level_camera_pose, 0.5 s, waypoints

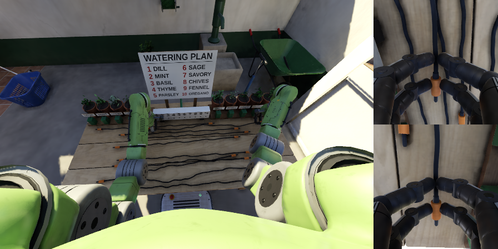R 474 687 445, 0 100 1, -14 -1 99, 0, tips 19 -8 145, 18 8 145, -18 12 146, -18 -12 146. L -219 689 398, 0 100 1, -6 1 -100, 2, tips 18 9 145, 18 -9 145, -18 -11 146, -18 12 146. Base. Camera 741, 0 85 53, 100 0 0
R618672361500600501486499599000t500500500i500500500m500500500r500500500 L445672349500600501494501400002t500500500i500500500m500500500r500500500 B500500500

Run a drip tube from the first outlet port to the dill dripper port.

R603656349505600504458499591000t500507497i500488495m500484493r500516494 L451660340497600502465501406000t500491496i500513494m500516493r500482493
